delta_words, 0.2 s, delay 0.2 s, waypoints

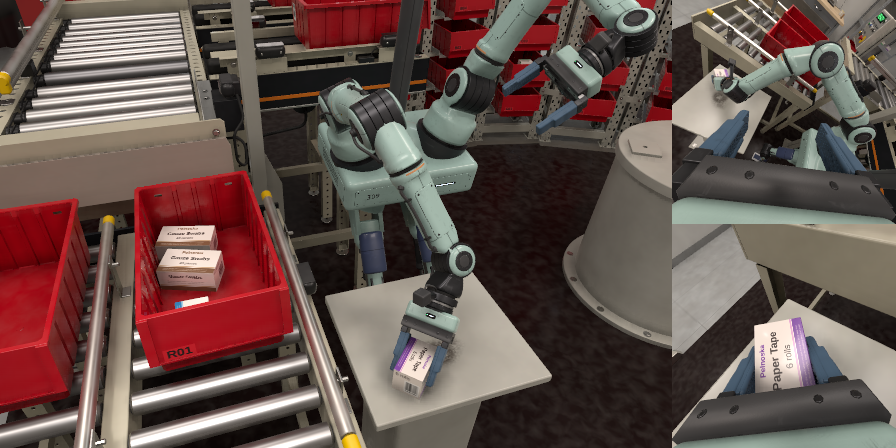R 146 760 551, -36 67 -65, -88 0 48, 59. L 356 371 855, -81 55 -19, -44 -37 82, 94. Camera 787, 0 60 80, 100 0 0

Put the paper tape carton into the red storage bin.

R up 13 tipaway 0 close 10 L right 0
